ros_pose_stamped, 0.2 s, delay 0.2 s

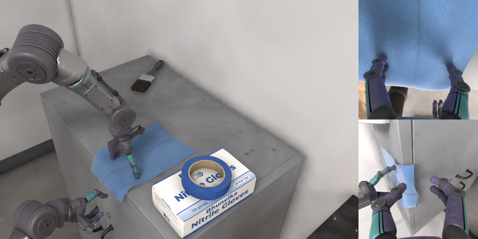R 305 87 8, 46 69 -56, -31 -47 -83, 32, tips 0 -22 96, 8 21 97, -8 21 97. L 335 213 12, 0 0 -100, 75 -66 0, 83, tips 0 48 96, 8 -48 97, -8 -47 97. Camera 533 -398 662, -8 78 -62, 99 10 1
right_pose: {position: {x: 0.3049, y: 0.0870, z: 0.0075}, orientation: {x: -0.845, y: 0.258, z: -0.138, w: 0.447}}
right_gripper: {position: 0.0325}
right_thumb: {thumb_x: 0.0000, thumb_y: -0.0224, thumb_z: 0.0961}
right_index: {index_x: 0.0076, index_y: 0.0215, index_z: 0.0968}
right_middle: {middle_x: -0.0076, middle_y: 0.0213, middle_z: 0.0965}
left_pose: {position: {x: 0.3350, y: 0.2134, z: 0.0115}, orientation: {x: 0.912, y: 0.410, z: -0.001, w: 0.001}}
left_gripper: {position: 0.0832}
left_thumb: {thumb_x: 0.0000, thumb_y: 0.0476, thumb_z: 0.0959}
left_index: {index_x: 0.0076, index_y: -0.0477, index_z: 0.0968}
left_middle: {middle_x: -0.0076, middle_y: -0.0474, middle_z: 0.0967}

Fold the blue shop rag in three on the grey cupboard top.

right_pose: {position: {x: 0.3126, y: 0.1026, z: -0.0028}, orientation: {x: -0.818, y: 0.266, z: -0.159, w: 0.485}}
right_gripper: {position: 0.0428}
right_thumb: {thumb_x: 0.0000, thumb_y: -0.0276, thumb_z: 0.0961}
right_index: {index_x: 0.0076, index_y: 0.0267, index_z: 0.0968}
right_middle: {middle_x: -0.0076, middle_y: 0.0266, middle_z: 0.0965}
left_pose: {position: {x: 0.3348, y: 0.2132, z: 0.0100}, orientation: {x: 0.912, y: 0.411, z: -0.001, w: 0.004}}
left_gripper: {position: 0.0810}
left_thumb: {thumb_x: 0.0000, thumb_y: 0.0477, thumb_z: 0.0962}
left_index: {index_x: 0.0076, index_y: -0.0459, index_z: 0.0976}
left_middle: {middle_x: -0.0076, middle_y: -0.0444, middle_z: 0.0977}
